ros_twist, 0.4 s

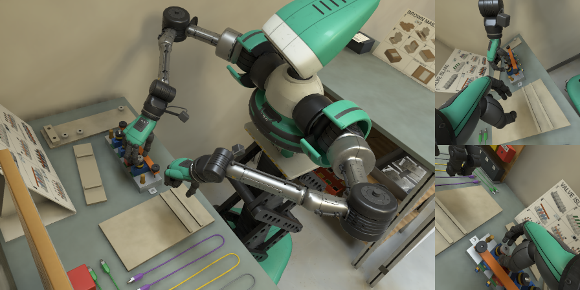R 487 -111 952, 0 -1 -100, 91 42 0, 27, tips 15 26 124, 24 68 125, 6 68 125, -10 40 66, -21 39 59. L 445 92 1012, 1 -1 -100, -28 96 -1, 34, tips 15 -23 124, 23 -71 125, 6 -71 125, -10 -40 66, -21 -39 60. Base. Camera 800 638 1801, -46 -57 -68, -85 50 16

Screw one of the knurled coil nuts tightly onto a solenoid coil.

right_twist: {linear: {x: -0.001, y: -0.003, z: -0.003}, angular: {x: 0.00, y: 0.00, z: 0.00}}
right_gripper: {position: 0.027}
right_thumb: {thumb_x: 0.000, thumb_y: 0.000, thumb_z: 0.000}
right_index: {index_x: 0.000, index_y: 0.000, index_z: 0.000}
right_middle: {middle_x: 0.000, middle_y: 0.000, middle_z: 0.000}
right_ring: {ring_x: 0.000, ring_y: 0.000, ring_z: 0.000}
right_little: {little_x: 0.000, little_y: 0.000, little_z: 0.000}
left_twist: {linear: {x: 0.000, y: 0.000, z: 0.000}, angular: {x: 0.00, y: 0.00, z: 0.00}}
left_gripper: {position: 0.034}
left_thumb: {thumb_x: 0.000, thumb_y: 0.000, thumb_z: 0.000}
left_index: {index_x: 0.000, index_y: 0.000, index_z: 0.000}
left_middle: {middle_x: 0.000, middle_y: 0.000, middle_z: 0.000}
left_ring: {ring_x: 0.000, ring_y: 0.000, ring_z: 0.000}
left_little: {little_x: 0.000, little_y: 0.000, little_z: 0.000}
cmd_vel: {linear: {x: 0.000, y: 0.000}, angular: {z: 0.000}}
